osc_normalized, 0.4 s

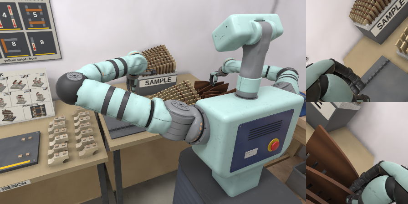R 586 -367 100, 4 0 -100, 100 -6 4, 2, tips 12 32 104, 18 46 106, 3 47 106. L 461 241 221, 1 0 -100, -100 0 -1, 12, tips 13 -27 105, 18 -51 105, 3 -52 105. Base. Camera -317 493 658, 77 -36 -52, -40 -91 4

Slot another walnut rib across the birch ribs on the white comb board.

[-0.001, 0.006, 0.091, 0.000, 0.000, 0.000, 1.00, 0.000, 0.000, 0.000, 0.000, 0.000, 0.000, 0.000, 0.000, 0.000, 0.000, 0.000, 0.000, 0.000, 0.000, 0.000, 0.70, 0.000, 0.000, 0.000, 0.000, 0.000, 0.000, 0.000, 0.000, 0.000, 0.000, 0.000, 0.000]
